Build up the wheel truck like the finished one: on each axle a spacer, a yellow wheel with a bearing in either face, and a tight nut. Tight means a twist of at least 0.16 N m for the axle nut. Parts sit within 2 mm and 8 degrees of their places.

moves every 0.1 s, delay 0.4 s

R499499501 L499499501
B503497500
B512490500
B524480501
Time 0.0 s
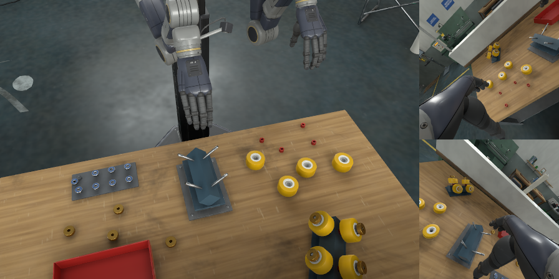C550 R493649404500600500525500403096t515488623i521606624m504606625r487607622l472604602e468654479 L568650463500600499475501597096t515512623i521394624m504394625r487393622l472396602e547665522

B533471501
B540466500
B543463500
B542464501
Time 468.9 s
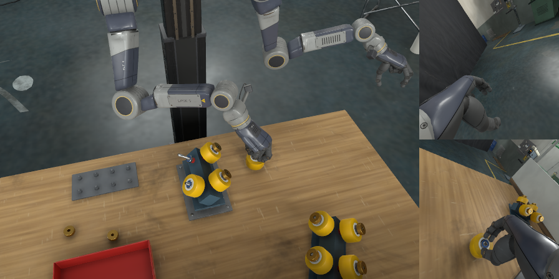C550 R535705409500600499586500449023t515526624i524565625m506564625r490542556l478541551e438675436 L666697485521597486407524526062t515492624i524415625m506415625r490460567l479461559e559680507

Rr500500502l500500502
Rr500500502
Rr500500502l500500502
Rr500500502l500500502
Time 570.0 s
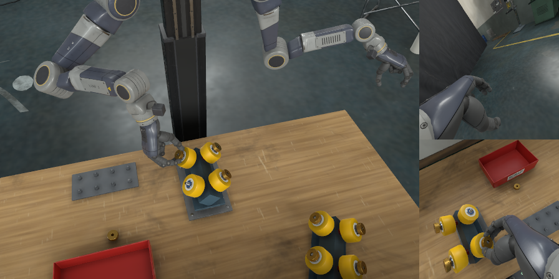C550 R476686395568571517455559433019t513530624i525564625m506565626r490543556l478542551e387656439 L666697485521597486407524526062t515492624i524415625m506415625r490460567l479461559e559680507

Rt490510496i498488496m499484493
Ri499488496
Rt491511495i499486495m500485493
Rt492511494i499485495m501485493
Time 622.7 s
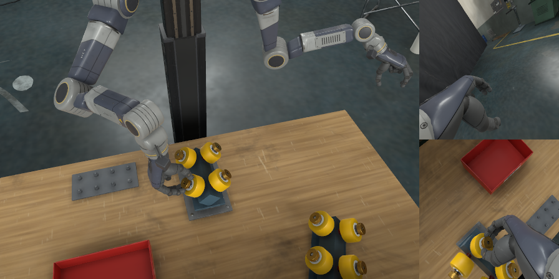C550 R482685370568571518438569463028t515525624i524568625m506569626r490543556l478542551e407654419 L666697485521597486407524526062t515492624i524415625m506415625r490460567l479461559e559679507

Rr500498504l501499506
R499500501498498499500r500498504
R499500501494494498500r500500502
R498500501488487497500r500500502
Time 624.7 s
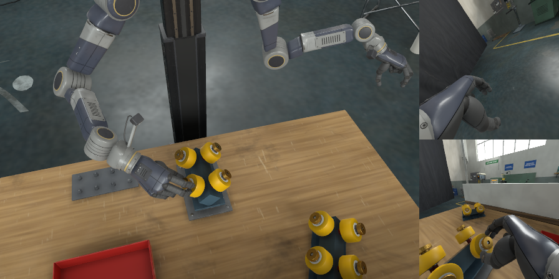C550 R481686370568571517557463427037t514520624i524573625m506573626r490540566l479539559e396668447 L666697485521597486407524526062t515492624i524415625m506415625r490460567l479461559e559680508

R499500500466465491500
R499500500467466492500e521469452
R500499501471470493500
R500499501476475494500
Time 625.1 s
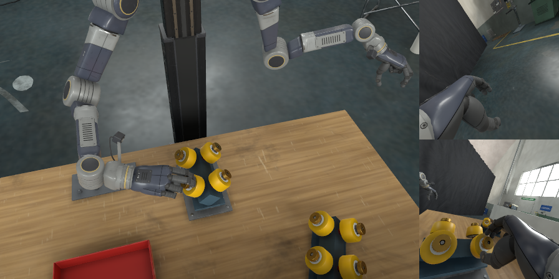C550 R481686371568571517573435479037t514520624i524573625m506573626r490540566l479539559e401667438 L666697485521597486407524526062t515492624i524415625m506415625r490460567l479461559e559680507

R499500501483482496500
R499500500490489498500
R499500501495495499500
hold
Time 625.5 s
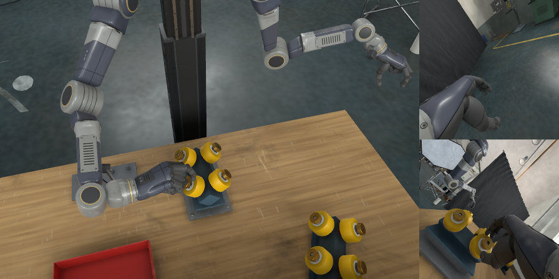C550 R481686370569570517558432544037t514520624i524573625m506573626r490540566l479539559e410656419 L666697485521597486407524526062t515492624i524415625m506415625r490460567l479461559e559680507

hold
Rt501504501i500495500m500494500
hold
Rt501505500i500495500m500494500
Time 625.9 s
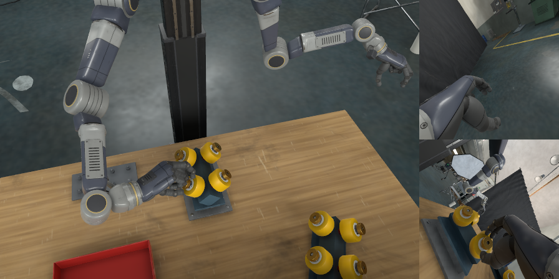C550 R481686370569570517548437561037t514520624i524573625m506573626r490540566l479539559e416650413 L666697485521597486407524526062t515492624i524415625m506415625r490460567l479461559e559680508

Rt500506500i500495500m500494500
Rt500506500i500495500m500494500
Ri500495500m500499500
R499499500501501500500t500503499i500499500m500497499
R499500500504504501500t501510497i499496498m500494497r500501498l500500499
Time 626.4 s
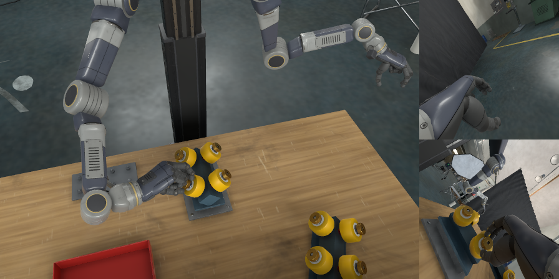C550 R481686370569570518548437561027t515525625i524567625m506567626r490540566l479539559e416650413 L666697485521597486407524526062t515492624i524415625m506415625r490460567l479461559e559680508

R499500501508508502500t501514496i499494498m500492497r500500497l500500497e490505507
R498500501513514503500t501512497l501500497
R498499501517519505500t501513496i499493498m500492497r500500497
R498499501521523506500t501514496i499492498m500491497r500500497l501501497
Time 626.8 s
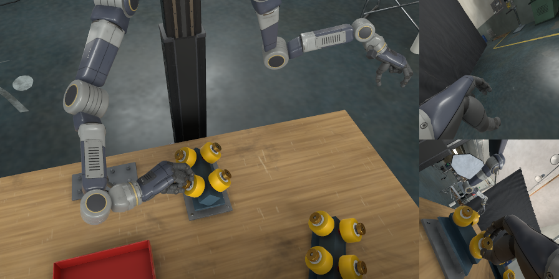C550 R481686370569570518550437559023t515527625i524566626m506566626r490540566l479539559e416651413 L666697485521597486407524526062t515492624i524415625m506415625r490460567l479461559e559680508

R499500501524525506500t502516495m500490496
R499499501525526506500r500500497e482520534
R498499501525527506500r500501497l500500498
R499499501525527506500i498492497l500500498
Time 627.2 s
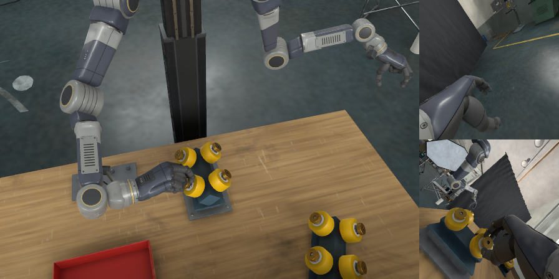C550 R481686370568571517565430531021t515528624i524565625m506565626r490540562l480539556e407658422 L666697485521597486407524526062t515492624i524415625m506415625r490460567l479461559e559680508

R499499501525526506500e488510530
R499499501525526506500t502515496i498492498r500501498l500501499
R499499500525526506500i498493498l500501499
R499499501525526506500t502516495i498492498
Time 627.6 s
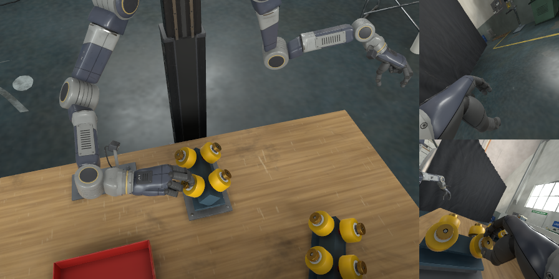C550 R481686370568571517573434483021t515529624i525565625m507565626r490540559l479540554e402665434 L666697485521597486407524526062t515492624i524415625m506415625r490460567l479461559e559680508

R500498501524525506500r499501499l500501499
R500498501523524506500
R500499501523524506500t503517495r499501499e489490495
R499499501524524506500
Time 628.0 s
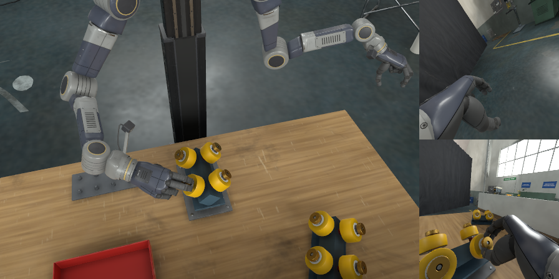C550 R481686370568571517561457434021t515528624i524564625m507565625r490541557l479541552e397668446 L666697485521597486407524526062t515492624i524415625m506415625r490460567l479461559e559680507

R499499501524525506500
R500499501525526506500
R500499500526526506500
R499499500525526506500
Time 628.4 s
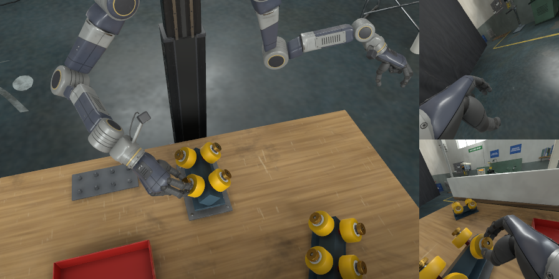C550 R482686370568571517533491406021t514528624i523564625m507565625r490542556l478542551e391665447 L666697485521597486407524526062t515492624i524415625m506415625r490460567l479461559e559680507

R499499501525526507500
R499499501526526507500e515485466
R499499501526526506500
R499499501523524506500
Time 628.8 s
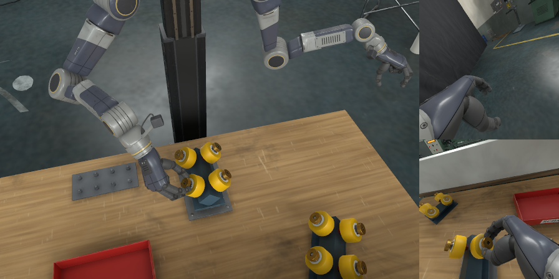C550 R482686370568571518495529404021t515528624i523564625m507565625r490542556l478542551e393663440 L666697485521597486407524526062t515492624i524415625m506415625r490460567l479461559e559680507

R500499501520521505500
R499499501515515504500
R499499502510510502500e507492489
R499499502505505501500
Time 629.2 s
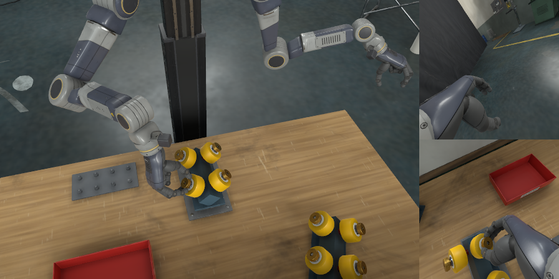C550 R482686370568571518453561437021t515528624i523564625m507565625r490542556l478542551e402656424 L666697485521597486407524526062t515492624i524415625m506415625r490460567l479461559e559680507

hold
R499499502501500500500
hold
R499499501500500500500t502514496i499493498m499492497r500501500
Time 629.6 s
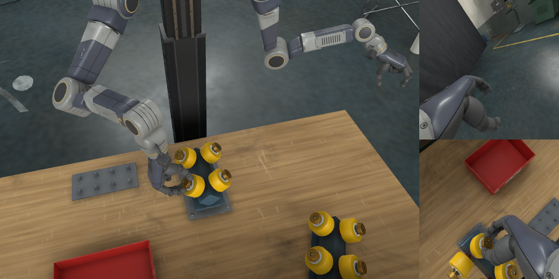C550 R482686370568571518438569462021t515528624i523564625m507565625r490542556l478542551e405653419 L666697485521597486407524526062t515492624i524415625m506415625r490460567l479461559e559680507

Rt501506499i500497499m500497499
Rt500499500i500501500m500501500r500499500
Rt500498500i500502500m500502500r500499500
Rt500497500i499503500m500503500
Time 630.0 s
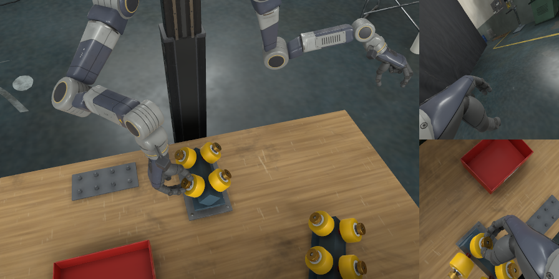C550 R482686370568571518438569463022t516528624i524565625m506565626r490543556l478542551e406653419 L666697485521597486407524526062t515492624i524415625m506415625r490460567l479461559e559680507

Rt500496500i500504500m500504500
Rt500494500i500506500m500507500r500500503l500500502
Rt499495500m500505500r500499504l500499503
Rt499497500r500497505l501498506
Rr500499506l501498505
Rl500500503
R499499501497497499500r500501503l500500502
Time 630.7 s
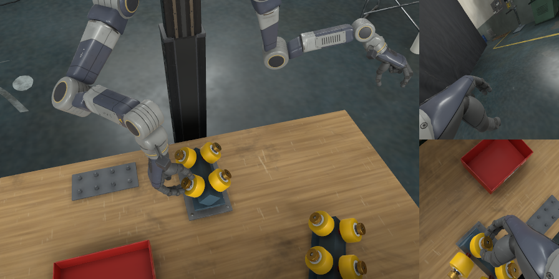C550 R482686370568571518438569463034t516522624i524572625m506572626r490542558l478541552e406653419 L666697485521597486407524526062t515492624i524415625m506415625r490460567l479461559e559680508

R499499501492492498500r500500502l500500502
R499499501485485496500
R499499501479478494500r500500501
R499499501473472493500e479514530
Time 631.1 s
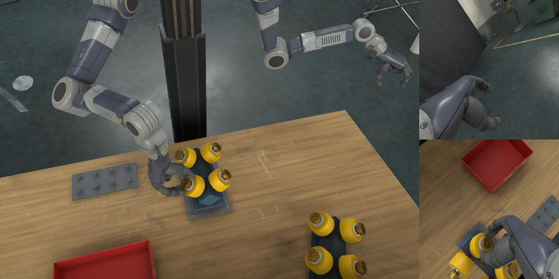C550 R482686370568571518438569462038t515520624i524573625m506573626r490540564l479540557e405654420 L666697485521597486407524526062t515492624i524415625m506415625r490460567l479461559e559680508

R499499502469468492500
R499500502468467491500e481516540
R499500501467467491500e482509535
R499500500470470492500e483501524
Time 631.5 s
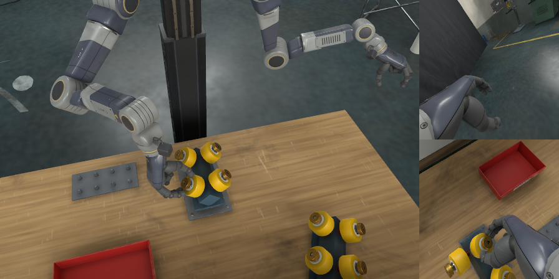C550 R482686370568571518453561436038t515520624i524573625m506573626r490540566l479539559e401657426 L666697485521597486407524526062t515492624i524415625m506415625r490460567l479461559e559680508

R498500500475474493500
R498500501477476494500
R499500501477477494500
R499500501478478494500
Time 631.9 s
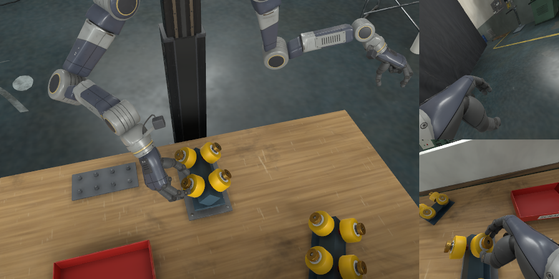C550 R482686371568571518507518402038t515520624i524573625m506573626r490540566l479539559e390662443 L666697485521597486407524526062t515492624i524415625m506415625r490460567l479461559e559680507

R499500500478478494500
R500500500475475493500e528518497
R500500501472470493500
R500501502469468492500
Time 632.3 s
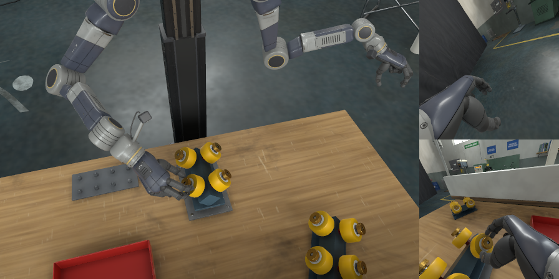C550 R481686371568571517542482411038t515520624i524573625m506573626r490540566l479539559e390664447 L666697485521597486407524526062t515492624i524415625m506415625r490460567l479461559e559680508

R499500501467466491500
R499500501466465491500
R499500500465465491500
R499500500467467492500e521469454
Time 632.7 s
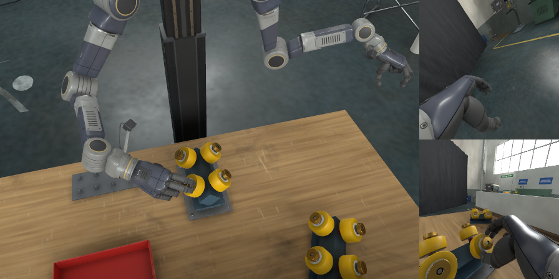C550 R481686370568571518568448449038t515520624i524573625m506573626r490540566l479539559e400668441 L666697485521597486407524526062t515492624i524415625m506415625r490460567l479461559e559680508

R499499501472471493500
R499499501478477495500
R499499502484484496500
R499499502490490498500
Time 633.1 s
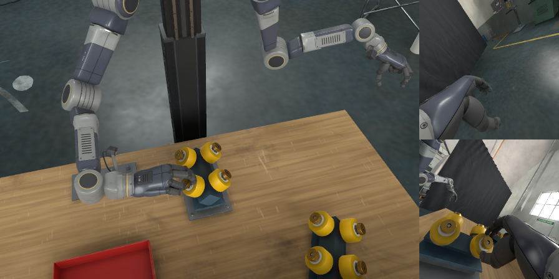C550 R481687370569570517570429511038t515520624i524573625m506573626r490540566l479539559e406661427 L666697485521597486407524526062t515492624i524415625m506415625r490460567l479461559e559680507

hold
hold
hold
Rt500505500i500495500m500494499
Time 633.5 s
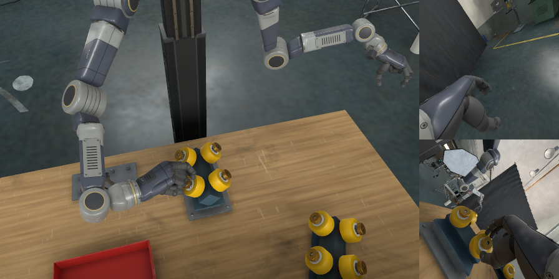C550 R481686370569570517550436559038t515520624i524573625m506573626r490540566l479539559e415651413 L666697485521597486407524526062t515492624i524415625m506415625r490460567l479461559e559680507

hold
Ri500495500m500494500
Rt500504500i500494500m500495500
Rt500504500i500495500m500495500
Ri500494500m500495500
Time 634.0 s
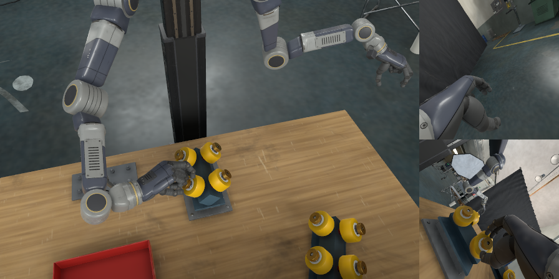C550 R481686370569571517549437561036t515521624i524573625m506572626r490540566l479539559e416650413 L666697485521597486407524526062t515492624i524415625m506415625r490460567l479461559e559680508

R499499501501501500500t499500500i500499500m500499500
R499500500504504501500t500506499i499497499m500497499
R499500500509509502500t501513496i499494498m500494497r500500497l500500498
R499499501514515504500t502518495i499491497m499491496e484512515
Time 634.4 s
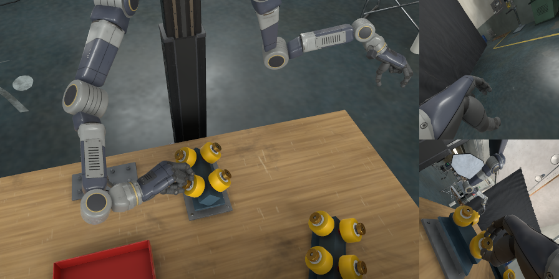C550 R481686370569571517549438561024t515526625i524565626m506566626r490540566l479539559e416650413 L666697485521597486407524526062t515492624i524415625m506415625r490460567l479461559e559680508

R499499501519520505500r500500497l501500497
R498499501522524505500t502517495i498490497m499490496r500500497
R498499501524526506500l501501498
R499499501525526506500r500500497l500500498e481519533
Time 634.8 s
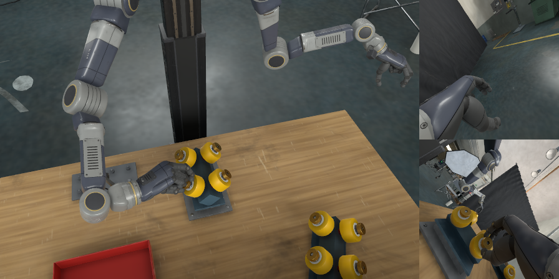C550 R481686370569571518556433549022t515528624i524564626m507565626r490540564l479540558e412654417 L666697485521597486407524526062t515492624i524415625m506415625r490460567l479461559e559680508

R499499500525526506500
R498499500525526506500m500491497r500501497l500500498
R498499501525527506500
R499500501525527507500e487506527
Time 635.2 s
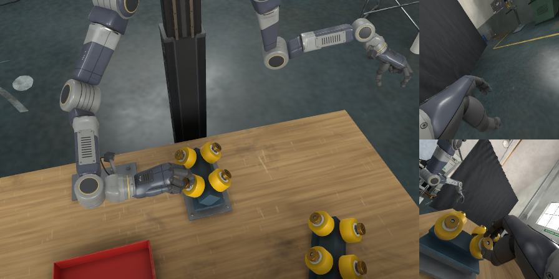C550 R481686370568571517572431501021t515528624i524564625m506565625r490540561l479540555e403663431 L666697485521597486407524526062t515492624i524415625m506415625r490460567l479461559e559680508

R499500501525526507500r500501498l500501498
R499500501525526506500
R499500501524525506500
R499499501523524506500
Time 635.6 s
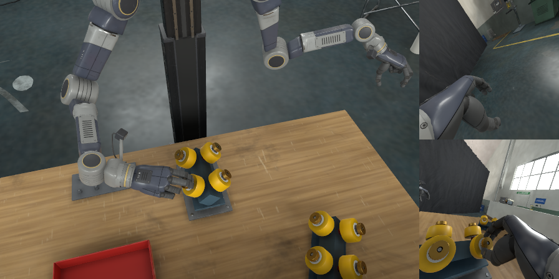C550 R482686370568571517567448448021t515528624i524564625m506565625r490541558l479540553e397668444 L666697485521597486407524526062t515492624i524415625m506415625r490460567l479461559e559680508

R499499501523523506500r500501499l500501499e491491495
R499499501523523506500
R499499501523524506500
R499500501524525506500
